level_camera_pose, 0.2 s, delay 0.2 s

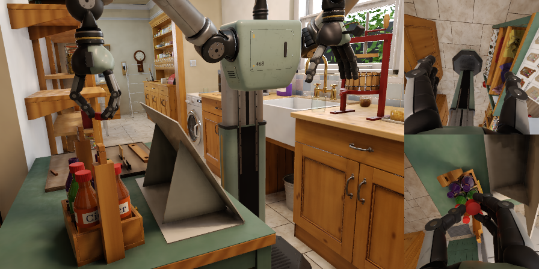R -244 96 690, 1 100 0, 98 -1 21, 24, tips 0 -19 144, 23 11 147, 0 23 150, -23 11 147. L 372 51 887, 0 100 0, -93 0 -37, 126, tips 0 76 145, 23 -74 147, 0 -74 147, -23 -74 147. Base. Camera 1227, -1 23 97, 100 5 0
R439524423501600500598499521024t500500500i500500500m500500500r500500500 L593513472500600500407500463126t500500500i500500500m500500500r500500500 B500500500

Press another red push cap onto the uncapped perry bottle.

R443534412501600499600499504009t500511496m500484495
